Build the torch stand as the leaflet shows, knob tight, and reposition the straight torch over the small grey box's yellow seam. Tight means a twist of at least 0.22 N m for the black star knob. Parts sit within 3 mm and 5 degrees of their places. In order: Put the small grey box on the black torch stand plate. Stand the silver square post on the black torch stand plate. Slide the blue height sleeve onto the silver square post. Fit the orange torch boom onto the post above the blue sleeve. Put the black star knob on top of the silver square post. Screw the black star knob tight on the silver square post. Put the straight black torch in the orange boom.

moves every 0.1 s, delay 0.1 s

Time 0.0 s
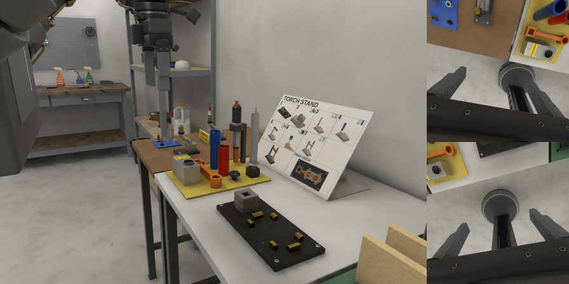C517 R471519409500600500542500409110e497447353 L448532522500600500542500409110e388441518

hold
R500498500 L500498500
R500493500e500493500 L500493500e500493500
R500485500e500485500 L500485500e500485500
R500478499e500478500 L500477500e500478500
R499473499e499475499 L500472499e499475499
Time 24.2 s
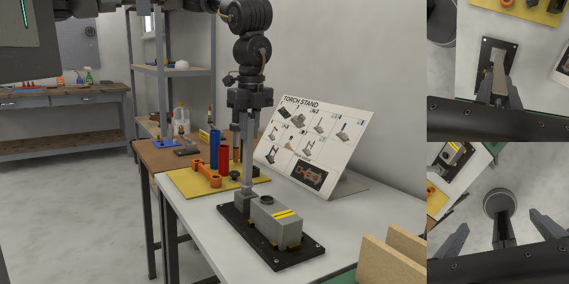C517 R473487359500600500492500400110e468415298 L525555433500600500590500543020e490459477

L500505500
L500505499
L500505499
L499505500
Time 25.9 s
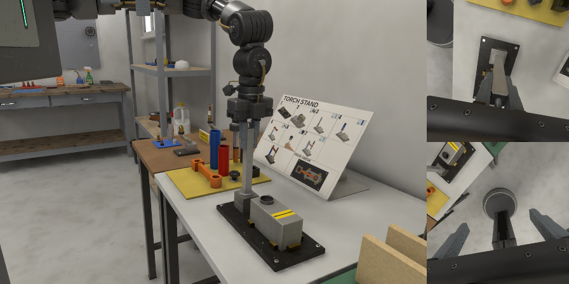C517 R473487359500600500492500400110e468415298 L525561433500600500590500543020e491463476

hold
hold
L500500500500500500524
hold
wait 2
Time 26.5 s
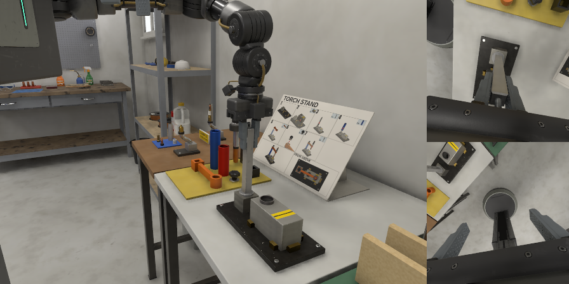C517 R473487359500600500492500400110e468415298 L525561433500600500590500543037e491463476

hold
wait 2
L499495499
L499487500
L500476500
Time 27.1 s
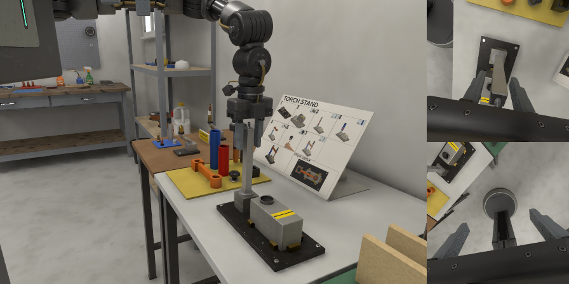C517 R473487359500600500492500400110e468415298 L525560433500600500590500543044e491462476

L500466500
L500463500
L499465500500500500516
L498476504
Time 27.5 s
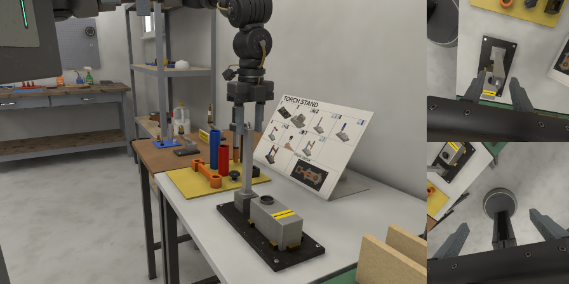C517 R473487359500600500492500400110e468415298 L525547433501600500590500543044e489454478

L497485512
L494496524
L490502537
L487507547
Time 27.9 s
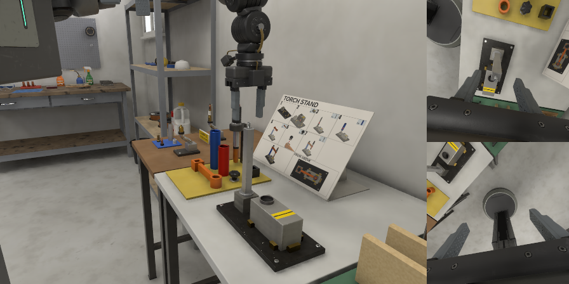C517 R473487359500600500492500400110e468415298 L523542439500600500590500543060e485452486

L485510552
L484513553e475505540
L484514553
L485515552
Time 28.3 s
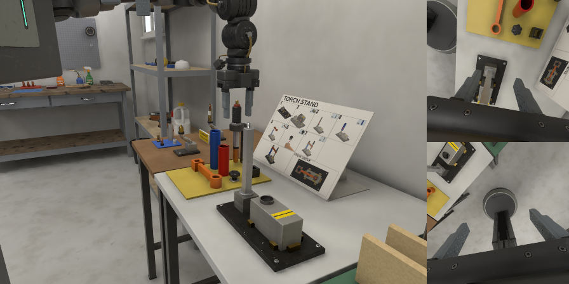C517 R473487359500600500492500400110e468415298 L517547460501600499590500543060e475454501

L485517553
L485518553
L485518553
L485520553
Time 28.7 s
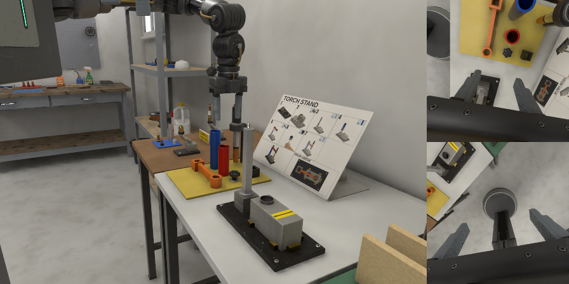C517 R473487359500600500492500400110e468415298 L511553481500600499590500543060e464459514

L485521551
L486523548
L488523544
L490524535
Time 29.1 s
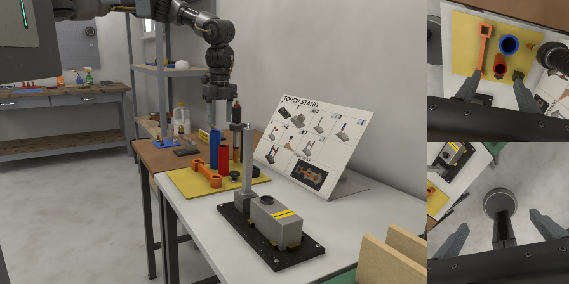C517 R473487359500600500492500400110e468415298 L505562501500600499590500543060e455464522

L493524525
L496524513
L498523505
L500519500
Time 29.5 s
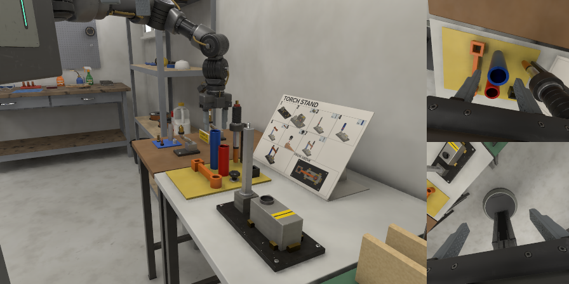C517 R473487359500600500492500400110e468415298 L503572511500600499590500543060e454469523

L500515499
L500509500
hold
hold
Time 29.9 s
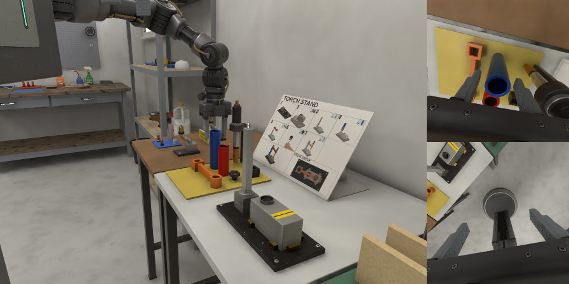C517 R473487359500600500492500400110e468415298 L503577511500600500590500543060e455471522

L500500499
hold
L500500499500500500460
L500499500500500500460
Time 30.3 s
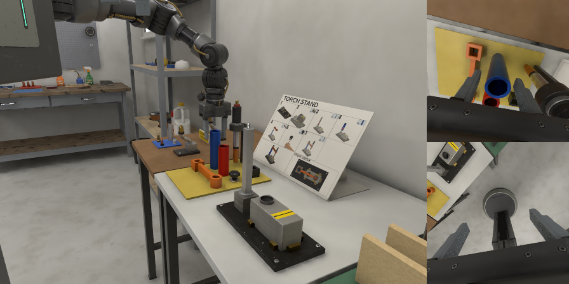C517 R473487359500600500492500400110e468415298 L503578511500600500590500543060e455471522

L500499500500500500460
L500500500500500500460
L500500500500500500460
hold
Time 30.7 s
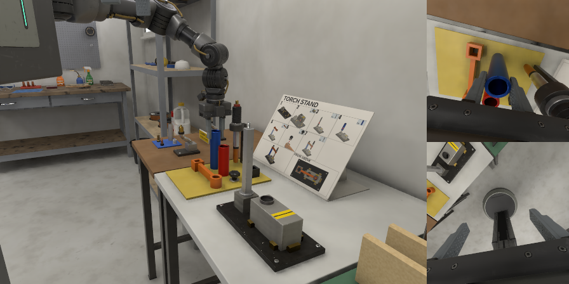C517 R473487359500600500492500400110e468415298 L503577511500600500590500543040e455471522

L500498500
L500492500
L500483499
L499470499
L500458498
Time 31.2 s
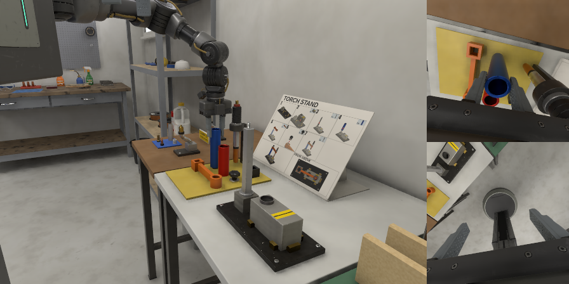C517 R474487359500600500492500400110e468415298 L503573511500600500590500543040e453468523

L501448496
L502444492
L503444488
L505446484
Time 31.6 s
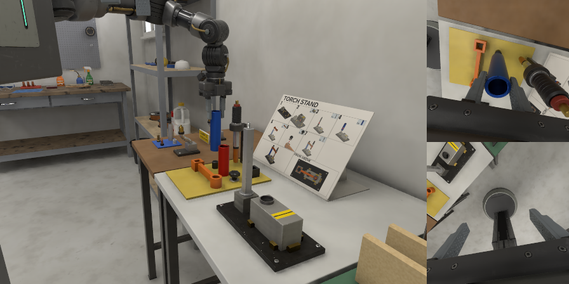C517 R473487359500600500492500400110e468415298 L503553509501600500590500543040e449460525

L507447478e507472492
L507450472e511465487
L509452467e514463483
L510456463e515463480
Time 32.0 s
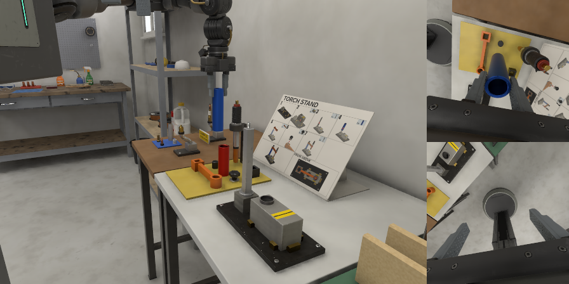C517 R473487359500600500492500400110e468415298 L506535501500600500590500543040e451451523

L512460458e518464476
L512466456e519467473
L513471453e520469469
L514474451e521472467
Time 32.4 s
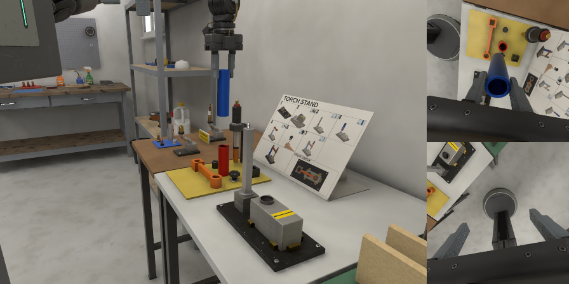C517 R473487359500600500492500400110e468415298 L511518483500600500590500543040e460434511

L514477448e523477465
L514482447e524483464
L515486446
L515490446
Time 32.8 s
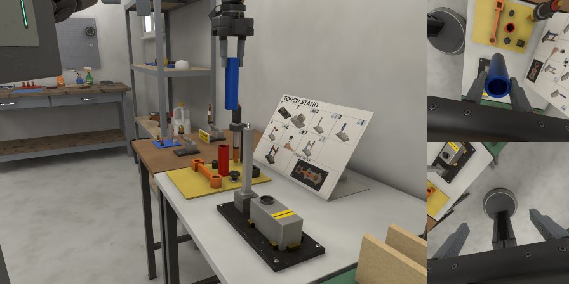C517 R473487359500600500492500400110e468415298 L516510465500600500590500543040e467428500

L515495447
L514498450
L512502457
L508505468
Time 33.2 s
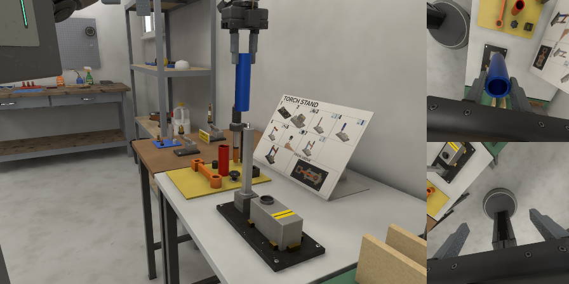C517 R473487359500600500492500400110e468415298 L522508442500600500590500543040e478426481

L505507479
L503506489
L501504496
hold
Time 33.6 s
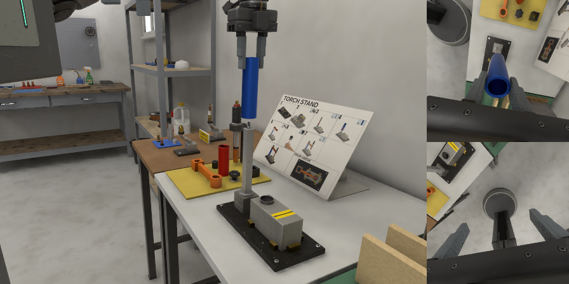C517 R473487359500600500492500400110e468415298 L524511434500600500590500543040e481427476

hold
hold
hold
hold
hold
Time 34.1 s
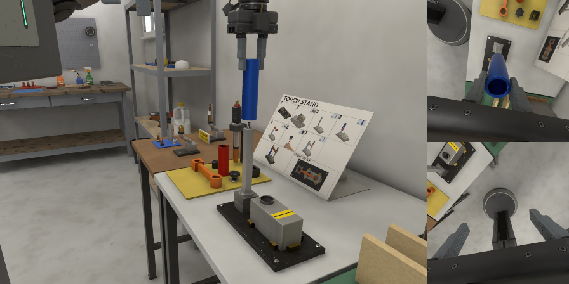C517 R473487359500600500492500400110e468415298 L524511434500600500590500543040e481427476

L499501500
L499504500
L499506500
L500505500
L500505500
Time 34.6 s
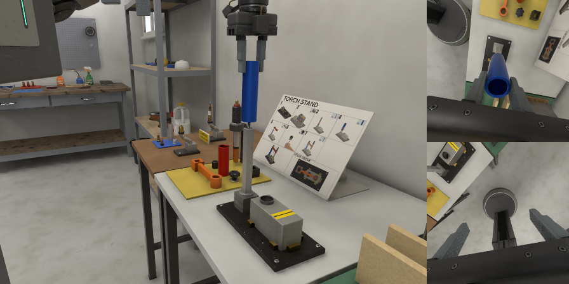C517 R473487359500600500492500400110e468415298 L524513434500600500590500543040e482429476

L500505500
L499506500
L499506500
L499505500
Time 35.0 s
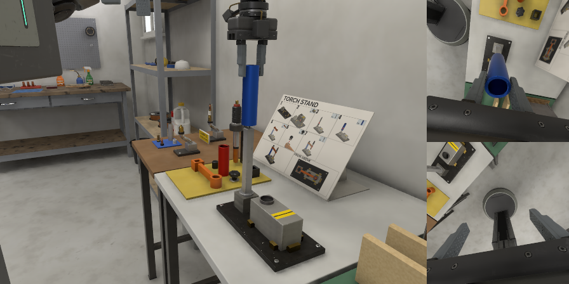C517 R473487359500600500492500400110e468415298 L524516434500600500590500543040e482430477

L500505499
L500505499
L499505499
L499505500
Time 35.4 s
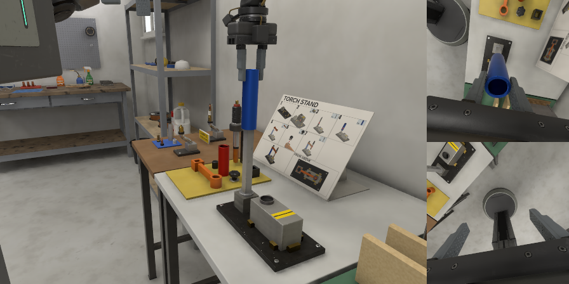C517 R473487359500600500492500400110e468415298 L524518434500600500590500543040e483432477

L499504500
L500502500
hold
hold
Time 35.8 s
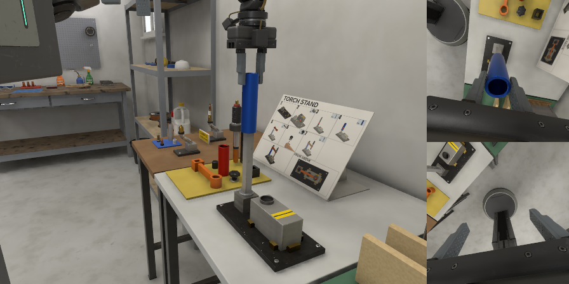C517 R473487359500600500492500400110e468415298 L524520434500600500590500543040e483433477

L499499500
L499500500
L499507500
L500516500e503507498
L500527500
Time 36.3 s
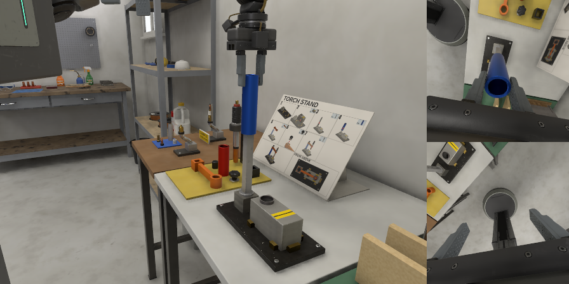C517 R473487359500600500492500400110e468415298 L524523434500600500590500543040e484434477

L500535500
L499540500
L499542500
L500541500
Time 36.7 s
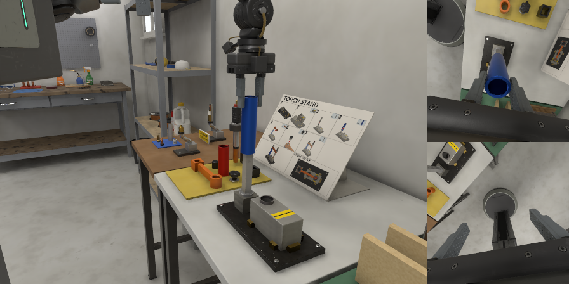C517 R473487359500600500492500400110e468415298 L524538434500600500590500543040e487444476

L499540500
L499539500
L499538500
L500532500
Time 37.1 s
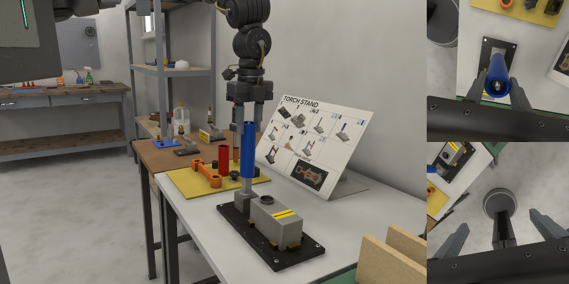C517 R473487359500600500492500400110e468415298 L524555434500600500590500543040e490454475

L500525500
L499516500
L499511500e502504495
L499505500e501500497
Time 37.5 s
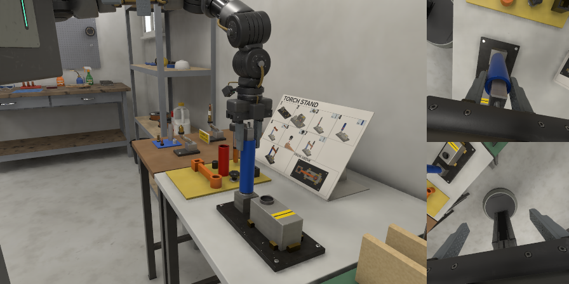C517 R473487359500600500492500400110e468415298 L524563434500600500590500543040e491460474

hold
hold
hold
L500501500500500500520
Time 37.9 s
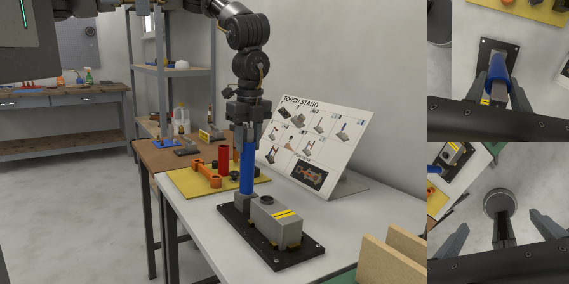C517 R473487359500600500492500400110e468415298 L524563434500600500590500543040e491459474

hold
hold
hold
hold
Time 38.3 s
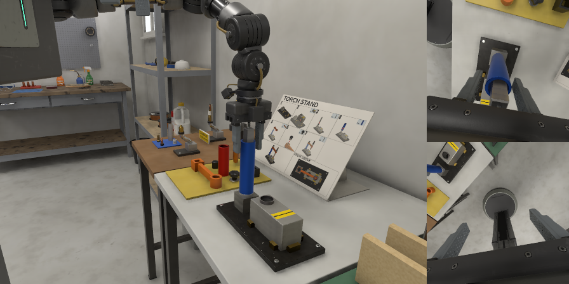C517 R473487359500600500492500400110e468415298 L524563434501600500590500543060e491460474

hold
L500499500
L500492500
L500484500
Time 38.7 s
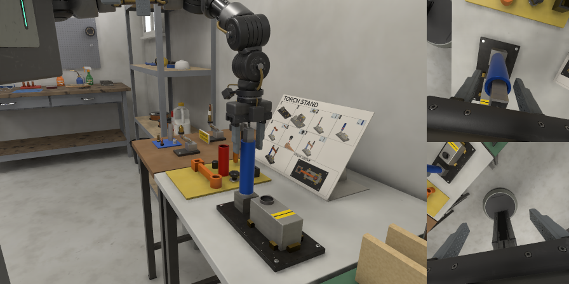C517 R473487359500600500492500400110e468415298 L524563434501600500590500543060e491459474

L499477500
L498475502
L494479509
L489487519
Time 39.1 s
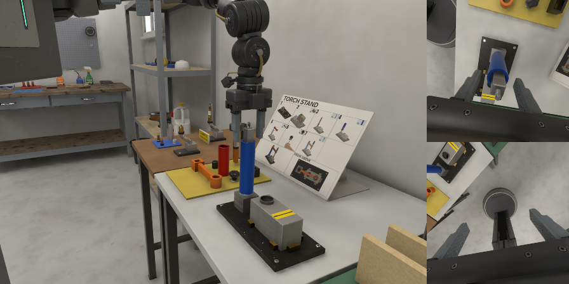C517 R473487359500600500492500400110e468415298 L524554434501600500590499543060e490454475

L483497533
L478504543500500501503
L475511549e477510546
L474515550e474516547
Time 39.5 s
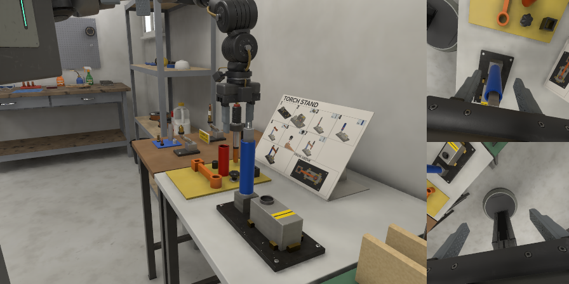C517 R473487359500600500492500400110e468415298 L516554450500600500590500543063e482453491

L474518550500500500495e472516544
L474519549e468520544
L474521548e467523540
L474523548e465523538
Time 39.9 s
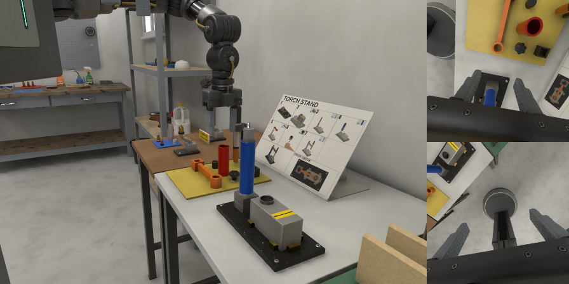C517 R473487359500600500492500400110e468415298 L505562470500600500590500543058e470461509

L475525547e466522532
L475526547e466520530
L477528545
L477530543
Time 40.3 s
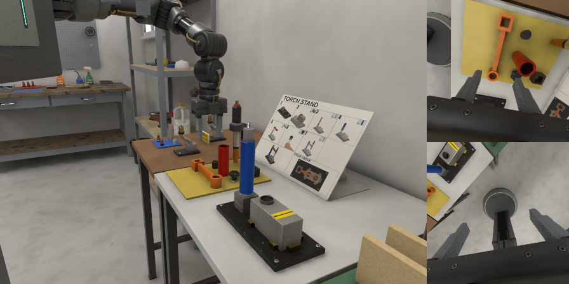C517 R473487359500600500492500400110e468415298 L496573489500600499590500543058e456469521

L479532540e474517516
L480533536501500500500e478519512
L484533529
L489530521
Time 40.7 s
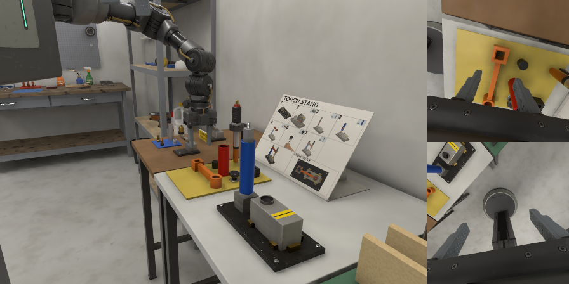C517 R473487359500600500492500400110e468415298 L488586504500600500590500543058e447476526

L495523512
L498516505
L499508500
L499503499
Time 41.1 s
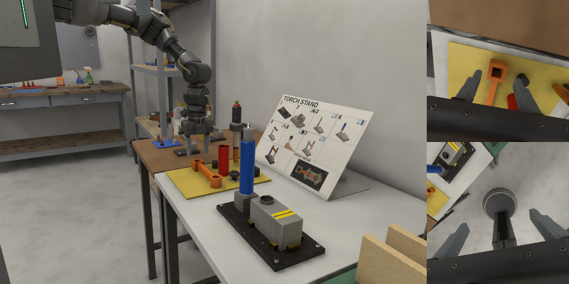C517 R473487359500600500492500400110e468415298 L486593507500600500590500543058e447480526

hold
hold
hold
L501505499
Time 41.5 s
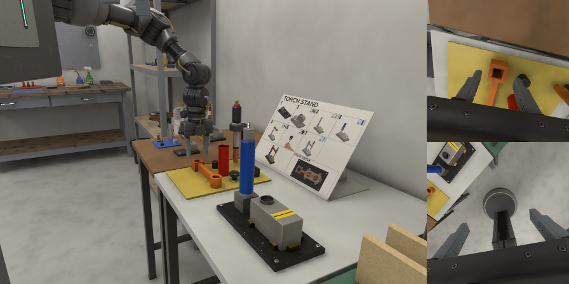C517 R473487359500600500492500400110e468415298 L486593507500600500590500543058e447480526

L501511499
L500518499
L500521499
L500520500
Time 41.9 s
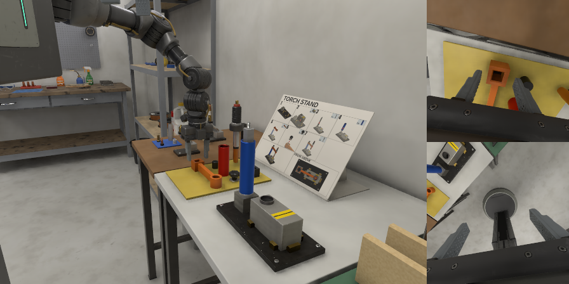C517 R473487359500600500492500400110e468415298 L486600507500600500590500543058e450483524

L500516500499500500500
L499512500
L500509499
hold
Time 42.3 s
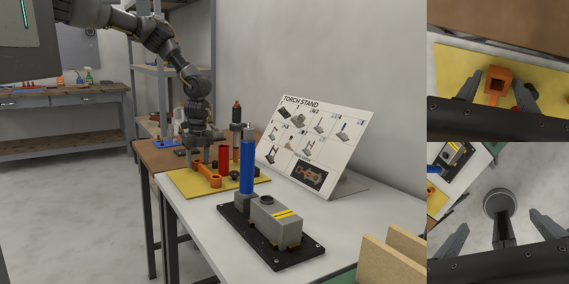C517 R473487359500600500492500400110e468415298 L486605507500600500590501543058e451486522

L500501500
hold
hold
L500500500500500500460
L500500500500500500460
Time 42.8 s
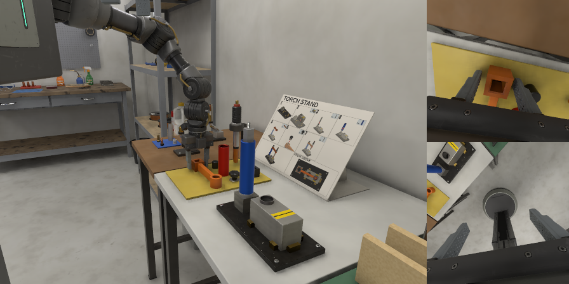C517 R473487359500600500492500400110e468415298 L486606507500600500590500543058e452487522

L500500500500500500460
L500500500500500500460
L500499500500500500490
L500499500500500500490
L500496500500500500490
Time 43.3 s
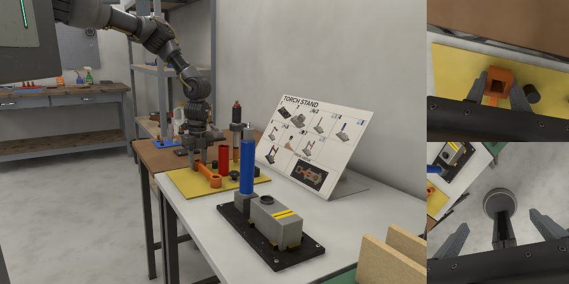C517 R473487359500600500492500400110e468415298 L486606507500600499590500543038e452487522

L500489500
L499477495
L496466489
L494458480
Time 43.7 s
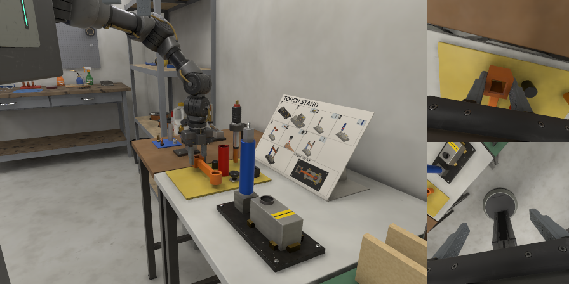C517 R473487359500600500492500400110e468415298 L486598505500600500590500543038e449483524

L493455471e493478507
L493456464500499500500e499480503
L495459461e505484499
L497461459e511485495
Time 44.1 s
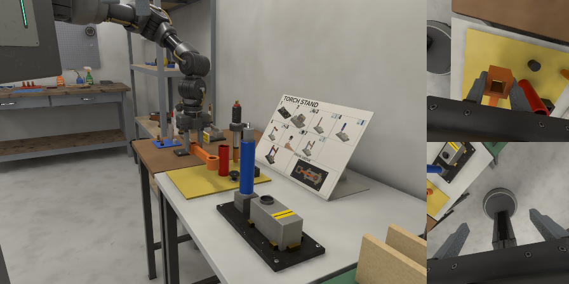C517 R473487359500600500492500400110e468415298 L483581492500600501590499544038e448475526

L500462457e516486492
L503462456e523486486
L506463455e528486482
L510464455e530483479
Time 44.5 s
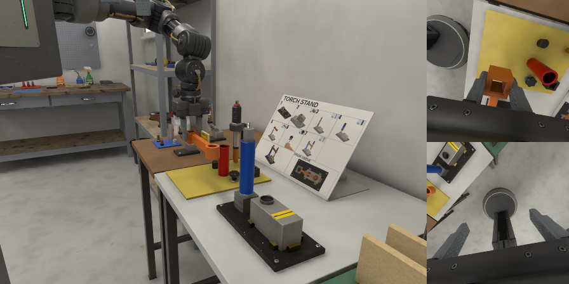C517 R473487359500600500492500400110e468415298 L484566476500600501590500544038e456469521

L514466455e533480474
L518467457
L521468458e532475467
L526468459e530471464
